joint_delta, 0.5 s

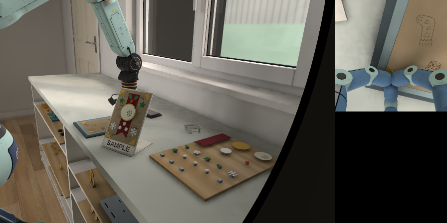R joints -11 41 103 -3 27 -64, 464 102 12, 0 0 -100, 20 98 0, 0, tips 0 -8 133, 7 4 133, -7 4 133. Torso joints 258. Base. Camera 60 -740 373, 55 78 -31, 83 -56 4

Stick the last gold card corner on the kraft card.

R501508495500497499499t500508496i490494493m510494493 B500500500
